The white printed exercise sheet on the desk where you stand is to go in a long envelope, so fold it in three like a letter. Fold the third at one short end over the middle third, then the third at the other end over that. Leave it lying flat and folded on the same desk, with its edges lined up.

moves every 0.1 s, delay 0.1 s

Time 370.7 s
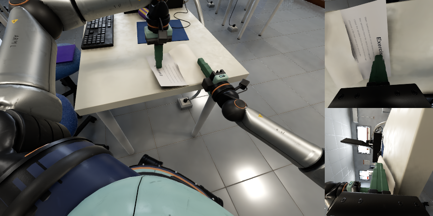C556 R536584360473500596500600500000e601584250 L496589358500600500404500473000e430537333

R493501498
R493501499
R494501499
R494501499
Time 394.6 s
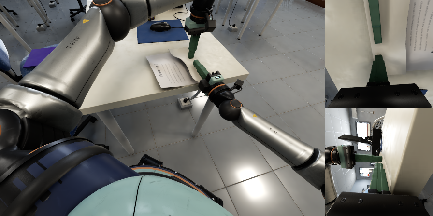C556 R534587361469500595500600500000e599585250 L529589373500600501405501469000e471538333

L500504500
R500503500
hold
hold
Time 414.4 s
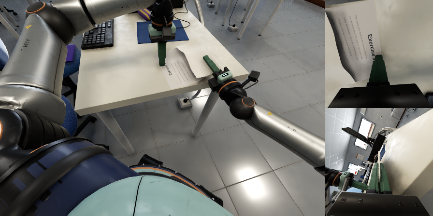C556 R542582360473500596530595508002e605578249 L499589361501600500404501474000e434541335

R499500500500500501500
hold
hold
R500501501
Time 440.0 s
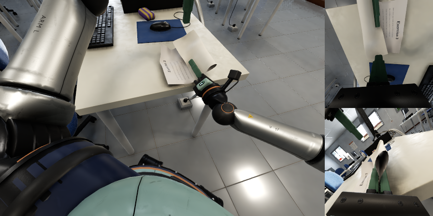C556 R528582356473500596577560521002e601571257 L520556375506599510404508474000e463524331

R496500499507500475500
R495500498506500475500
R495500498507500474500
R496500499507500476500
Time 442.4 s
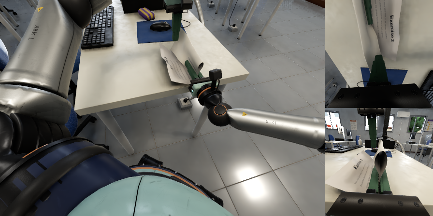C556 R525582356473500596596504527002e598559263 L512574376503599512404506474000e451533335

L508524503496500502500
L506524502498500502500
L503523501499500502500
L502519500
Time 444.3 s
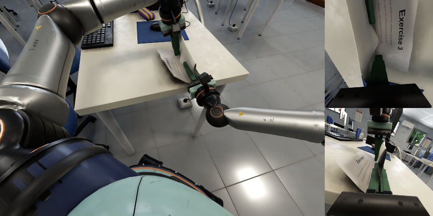C556 R523583355473500596591468525002e595552266 L515587376530594516408533477000e436544335

R498502500504500485500 L499500499504501484500
R498501499504500485500 L499499499504502484500
R497501499504500484500 L498500499503502485500
R498502499504500485500 L498500499503502485500
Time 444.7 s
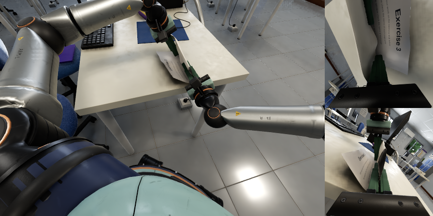C556 R522583355473500596581445522002e592547268 L514587376551584521418555481000e422549331

R499502500504500486500 L498500499504501485500
R498502500504500487500 L496499498503501487500
R499501500502500490500 L492496497502501492500
R499502500501500494500 L488492496
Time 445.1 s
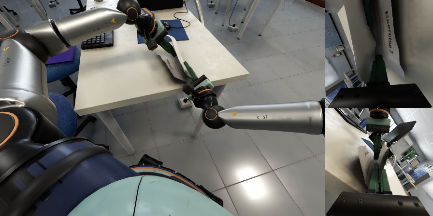C556 R522584355473500596569430519002e590544269 L512586375565572524429569486000e412552326

R499501500501500496500 L485487495
R500501500501500496500e495493502 L484483495
R500501499501500494500e497493501 L481479494
R499501499501500493500 L479477493
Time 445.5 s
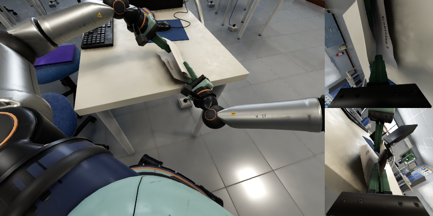C556 R522584354473500596564425518002e588542270 L505579373566572524429569486000e407550322

R499500500502500493500 L478475493
R499500500503500492500 L478477493
R499501500503500490500 L483481494
R499501500502500490500 L488487495
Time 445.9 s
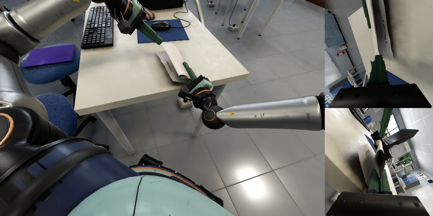C556 R521584354473500596553417515002e587540271 L496568370566571524429569486000e401548318

R499501500501500494500 L494493498
hold
hold
hold
hold
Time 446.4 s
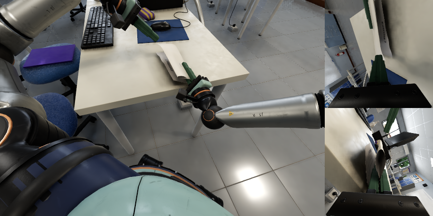C556 R521584354473500596549414514002e586539271 L494567369566572524429569486000e400548317

hold
hold
R500501500
hold
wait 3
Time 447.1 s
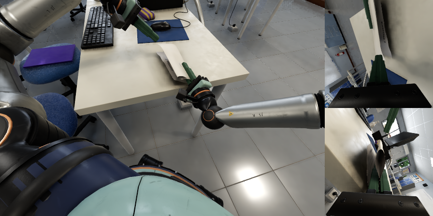C556 R521584354473500596549414514002e586539271 L494567369566572524429569486000e400548317

hold
R500501500501500495500e500501500 L503499502498499506500
R500501500502500490500e502503500 L506498503496499511500e523490517
R500501500503500489500 L509497504495499514500
R499501499503500489500 L509497505495499515500
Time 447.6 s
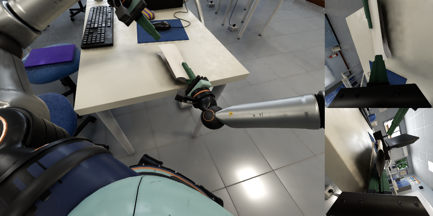C556 R521584354474500596539408511002e586540271 L496566370555581520421559482000e408544323

R499501500503500490500 L510497505494499516500
R500500500502500491500e500500500 L510496505495499516500
R500500500502500492500 L510496504495499516500
R500500500502500493500e503503499 L509496505495499516500
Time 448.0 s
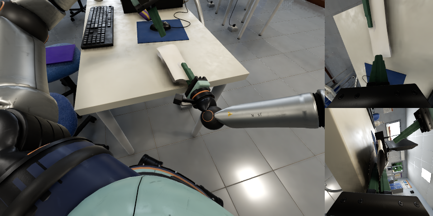C556 R520584354473500596526404507002e585539271 L501565372534593512410536477000e426538331

R500500500501500495500 L509495505495499516500
R500500500500500497500 L511495504495499516500
L513497505495499516500
L516500506495499515500e553483498
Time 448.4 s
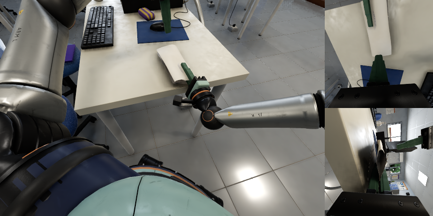C556 R520584354473500596520402506002e585539271 L506563374511599504404511474000e446530334

L524511507498499510500e548490497
L528521509500499505500e539501496
L519531507
L508532503500500501500
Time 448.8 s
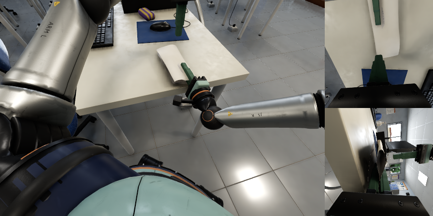C556 R520584354473500596521402506002e585539271 L516571377500600501404500473000e463530333

L501521501
hold
hold
hold
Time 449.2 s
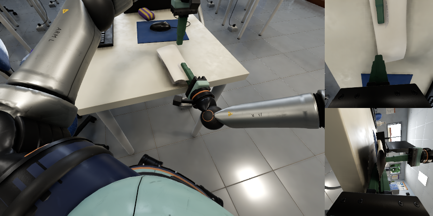C556 R520584354473500596520402506002e585539271 L516577377499600501404500473000e463532334

hold
L498501498
L491506489
L485513480
L488524484
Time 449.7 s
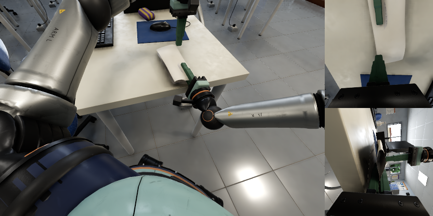C556 R520584354473500596520402506002e585539271 L514578374499600501404500473000e455534335

L495531493499500500500
L498523497
hold
L500503500
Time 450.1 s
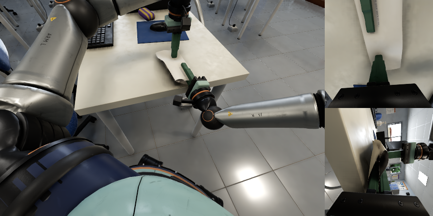C556 R520585354473501596520402507002e585539271 L511588371499600501404499473000e451538336

R500499500
hold
hold
hold
L501502501
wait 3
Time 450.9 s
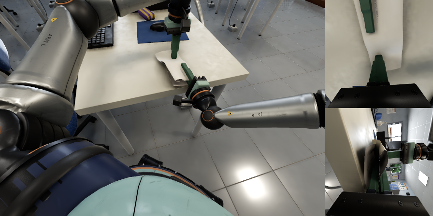C556 R520585354474501596520402507002e585539271 L511588371499600500404499473000e451538336

hold
R500499500501500500507
R500498500
hold
R500499500
R500499500 L500501500
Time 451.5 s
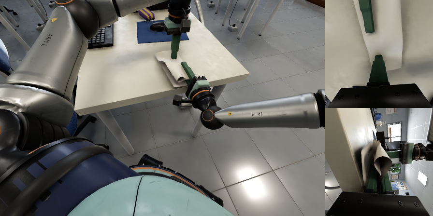C556 R520584354474500596520402506008e585539271 L511588371499600500404499473000e451538336

R501499498 L500502500
R504500487
R507500475
R509500467
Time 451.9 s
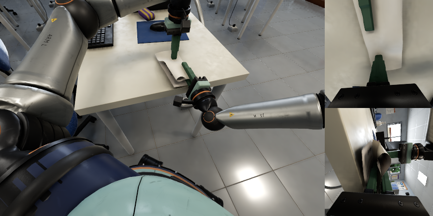C556 R521584350474500596520402506008e588538269 L511588371499600500404499473000e451538336

R511500464e524507486
R511500463e524509485
R511500463e525512483
R509499466e523514483 L500501501
